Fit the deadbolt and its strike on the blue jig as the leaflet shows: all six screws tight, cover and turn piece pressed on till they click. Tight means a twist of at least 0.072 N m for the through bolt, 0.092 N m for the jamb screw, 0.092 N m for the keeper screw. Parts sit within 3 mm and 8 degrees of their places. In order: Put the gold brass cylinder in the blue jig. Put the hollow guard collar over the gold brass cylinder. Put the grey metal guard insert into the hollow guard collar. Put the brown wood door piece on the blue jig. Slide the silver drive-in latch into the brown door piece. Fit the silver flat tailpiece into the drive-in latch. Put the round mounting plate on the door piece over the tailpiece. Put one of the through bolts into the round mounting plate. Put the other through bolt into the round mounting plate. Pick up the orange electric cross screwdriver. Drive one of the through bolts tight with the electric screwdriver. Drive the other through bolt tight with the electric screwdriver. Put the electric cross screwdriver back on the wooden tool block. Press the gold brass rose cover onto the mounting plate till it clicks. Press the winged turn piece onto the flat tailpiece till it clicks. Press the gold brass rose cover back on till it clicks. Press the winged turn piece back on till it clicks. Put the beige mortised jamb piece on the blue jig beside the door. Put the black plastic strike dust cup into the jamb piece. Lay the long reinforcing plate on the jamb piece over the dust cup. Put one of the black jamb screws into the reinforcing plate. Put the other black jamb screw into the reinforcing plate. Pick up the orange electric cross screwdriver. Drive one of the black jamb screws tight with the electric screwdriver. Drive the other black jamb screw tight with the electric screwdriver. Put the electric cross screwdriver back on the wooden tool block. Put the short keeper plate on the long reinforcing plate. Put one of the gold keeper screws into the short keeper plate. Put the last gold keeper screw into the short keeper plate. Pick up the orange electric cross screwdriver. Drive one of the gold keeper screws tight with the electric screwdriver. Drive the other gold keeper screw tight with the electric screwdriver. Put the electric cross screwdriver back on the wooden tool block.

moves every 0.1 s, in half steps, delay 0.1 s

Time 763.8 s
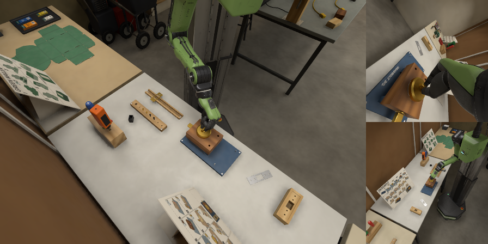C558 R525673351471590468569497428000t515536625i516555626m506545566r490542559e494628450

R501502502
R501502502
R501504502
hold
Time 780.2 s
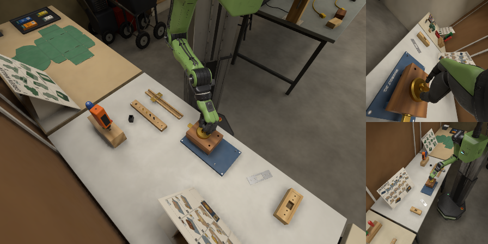C558 R525675351476594478559496420017t515524624i515569625m507544574r490540566e493629447

R503500501494488508500
R503502501494488508500
R503502501494488508500
R503502501494490506500
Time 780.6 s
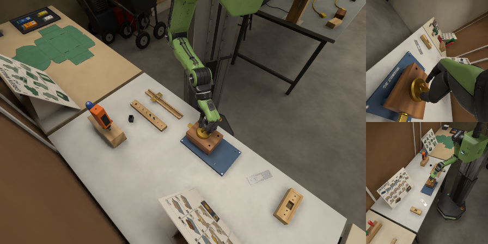C558 R525675351472591471567496426017t515524624i515569625m507544574r490540566e494629449

R501500502495494504500
R500500500499496503500
hold
R502500499500500500500
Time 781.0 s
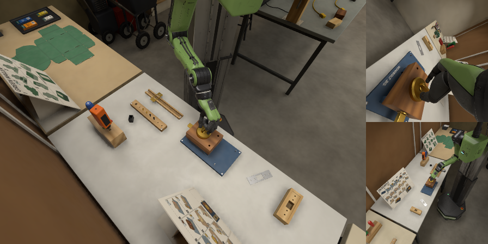C558 R525675351471590468570497428017t515524624i515569625m507544574r490540566e494628450

hold
Rt500504500i500496500
Rt500505500
Rt500505500i500495500
Rt499505500i500495500
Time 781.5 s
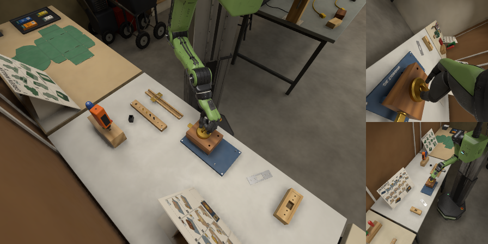C558 R525675351471590468570496428013t515527624i515567625m507544574r490540566e494628450

Ri500495500
Rt500504500i501495500
Rt500505500i500495500
Rt500505500i500495500
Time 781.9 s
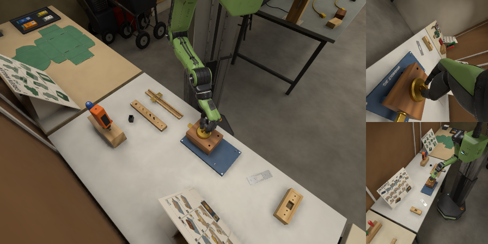C558 R525675351471590468570496428004t515533624i516560625m507544574r490540566e494628450

Rt500505500i500495500
Rt500500499i501495500
Ri501495500
Rt500505499i500497499
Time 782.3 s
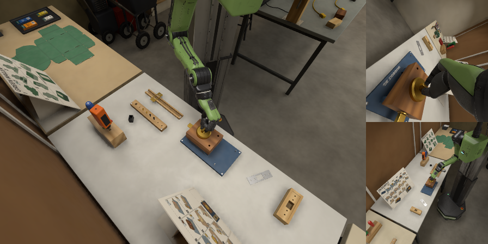C558 R525675351471590468570496428000t515535625i516556626m507544574r490540566e494628450

Rt500507499i500497498m500500498r500500498
Rt501508499m500500497r500500497
Rt501506499m500500497
Ri501496499m500500497r500501498
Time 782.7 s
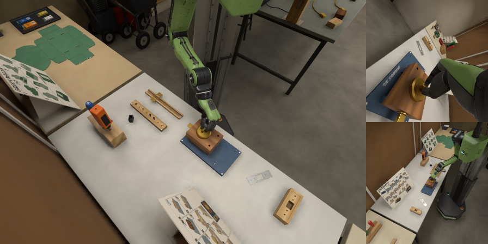C558 R525675351471590468570496428000t515536625i516555625m507544572r490540564e494628450

hold
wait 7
R501500497
R501498497
hold
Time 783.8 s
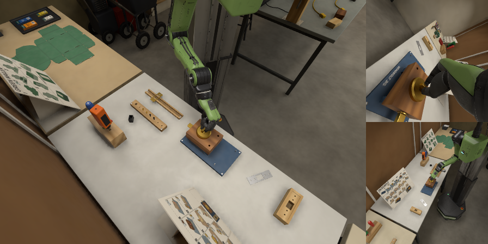C558 R525675351471590468569496428000t515535625i517555626m507544570r490541562e494628450

R502498499
R502498499
hold
hold
R502496499
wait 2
R500500500
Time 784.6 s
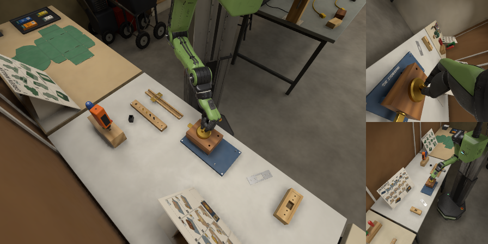C558 R525674351471590468570496428000t515535625i517555626m507544570r490541562e494628450

hold
hold
hold
hold
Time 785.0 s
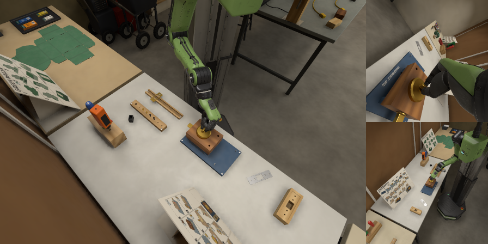C558 R525674351471590468570496428000t515535625i517555626m507544570r490541562e494628450

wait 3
Ri500498499
hold
Rt501504499m500500501r500499500
Rr500499501
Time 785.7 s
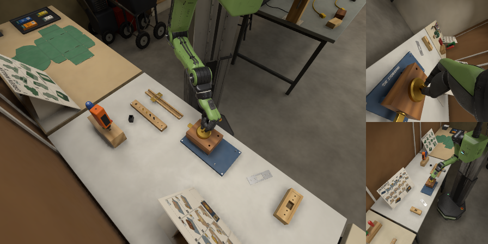C558 R525674351471590468570496428000t515536625i516556626m507544570r490541562e494628450

hold
Ri500498500m500500501
hold
Rt500503499r500500501
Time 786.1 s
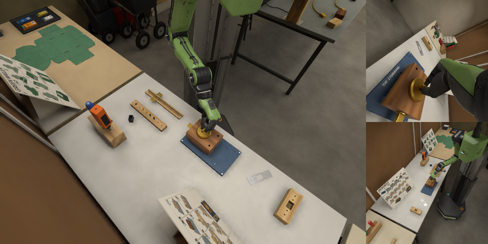C558 R525674351471590468570496428000t515536625i516556626m507544571r490540563e494628450

hold
Rm500500501
hold
hold
hold
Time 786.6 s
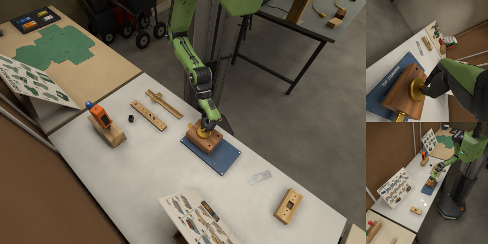C558 R525674351471590468570496428000t515536625i516556626m507544572r490540564e494628450

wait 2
R500498500
R500496500
hold
R500496500
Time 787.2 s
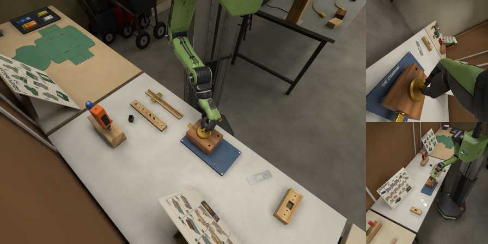C558 R525673351471590468570496428000t515536625i516556626m507544572r490540564e494628450

hold
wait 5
R500500500
hold
Rt499503499
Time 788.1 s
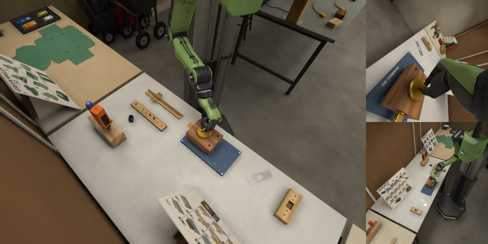C558 R525673351471590468569496428000t515536625i516556626m507544572r490540564e494628450

Rt500505499i501495498m500500499
R501498502498498501500i501494498m500500498r500500498
R501496502499496503500t500506498i501494498
R501496502499496503500m500500498r500501498
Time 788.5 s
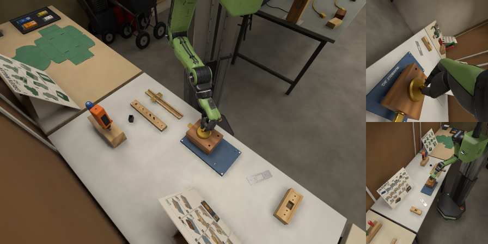C558 R525673351471590467570496429000t515536625i516555626m507544571r490540563e494628451

R503496501499496503500m500500498r500501498
R503498501496496501500
hold
R500498500
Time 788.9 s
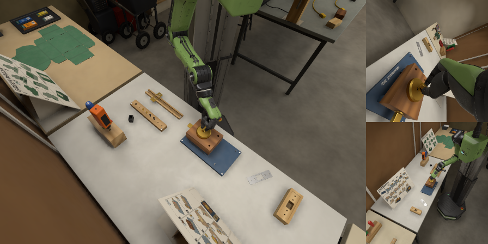C558 R525672351471589464572496431000t514536625i516555626m507544569r490541561e494628451

R500498500
hold
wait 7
R501500502
R499500503499502496500
